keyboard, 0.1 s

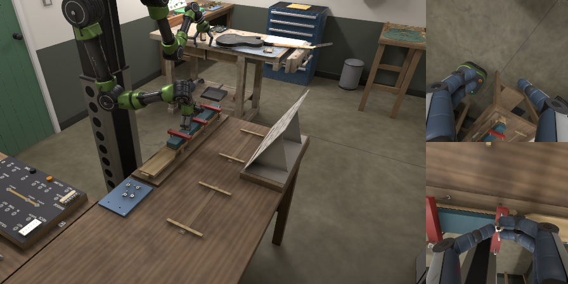R -104 786 1246, 0 100 0, -25 0 -97, 4, tips 0 -11 129, 12 10 131, -12 10 131. L -56 640 2073, 0 100 0, 100 0 2, 71, tips 0 45 145, 12 -43 146, -12 -44 146. Base. Camera 1787, 1 57 82, 100 -2 0

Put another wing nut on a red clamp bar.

R> d11 f2 w19 q4 x4
